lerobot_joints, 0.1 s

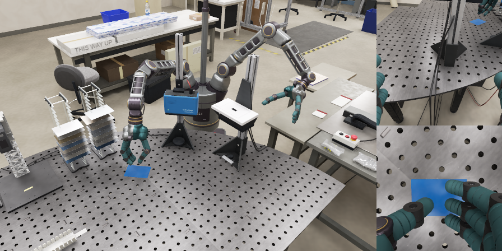R joints 19 59 34 44 128 -66 -81, 1001 -371 104, 32 -1 -95, -4 -100 0, 20, tips 0 -25 232, 37 23 234, 0 23 234, -37 23 235. L joints 51 17 -8 100 59 79 -40, 582 548 250, 68 -63 -38, -67 -74 4, 202, tips 0 120 232, 37 -117 234, 0 -117 234, -37 -117 234. Torso joints 6. Camera 2254 52 1276, -81 -7 -58, -8 100 0
{"right_j1.pos": 19.4, "right_j2.pos": 58.9, "right_j3.pos": 34.4, "right_j4.pos": 44.3, "right_j5.pos": 127.7, "right_j6.pos": -66.2, "right_j7.pos": -80.7, "right_grip.pos": 10, "right_thumb_x.pos": 0.0, "right_thumb_y.pos": -25.3, "right_thumb_z.pos": 232.0, "right_index_x.pos": 36.8, "right_index_y.pos": 22.7, "right_index_z.pos": 234.2, "right_middle_x.pos": 0.0, "right_middle_y.pos": 22.7, "right_middle_z.pos": 234.0, "right_ring_x.pos": -36.8, "right_ring_y.pos": 23.1, "right_ring_z.pos": 234.5, "left_j1.pos": 51.5, "left_j2.pos": 16.7, "left_j3.pos": -8.3, "left_j4.pos": 100.2, "left_j5.pos": 59.3, "left_j6.pos": 79.0, "left_j7.pos": -40.4, "left_grip.pos": 100, "left_thumb_x.pos": 0.0, "left_thumb_y.pos": 119.6, "left_thumb_z.pos": 231.8, "left_index_x.pos": 36.8, "left_index_y.pos": -116.9, "left_index_z.pos": 234.5, "left_middle_x.pos": 0.0, "left_middle_y.pos": -116.9, "left_middle_z.pos": 234.5, "left_ring_x.pos": -36.8, "left_ring_y.pos": -116.9, "left_ring_z.pos": 234.5, "t1.pos": 5.8}

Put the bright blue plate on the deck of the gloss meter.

{"right_j1.pos": 19.5, "right_j2.pos": 59.0, "right_j3.pos": 34.4, "right_j4.pos": 44.8, "right_j5.pos": 127.4, "right_j6.pos": -65.1, "right_j7.pos": -80.0, "right_grip.pos": 10, "right_thumb_x.pos": 0.0, "right_thumb_y.pos": -25.7, "right_thumb_z.pos": 232.1, "right_index_x.pos": 36.9, "right_index_y.pos": 23.1, "right_index_z.pos": 234.1, "right_middle_x.pos": 0.0, "right_middle_y.pos": 22.7, "right_middle_z.pos": 234.0, "right_ring_x.pos": -36.9, "right_ring_y.pos": 23.4, "right_ring_z.pos": 233.7, "left_j1.pos": 51.5, "left_j2.pos": 16.8, "left_j3.pos": -8.3, "left_j4.pos": 100.1, "left_j5.pos": 59.2, "left_j6.pos": 79.2, "left_j7.pos": -40.4, "left_grip.pos": 100, "left_thumb_x.pos": 0.0, "left_thumb_y.pos": 119.6, "left_thumb_z.pos": 231.8, "left_index_x.pos": 36.8, "left_index_y.pos": -116.9, "left_index_z.pos": 234.5, "left_middle_x.pos": 0.0, "left_middle_y.pos": -116.9, "left_middle_z.pos": 234.5, "left_ring_x.pos": -36.8, "left_ring_y.pos": -116.9, "left_ring_z.pos": 234.5, "t1.pos": 5.9}
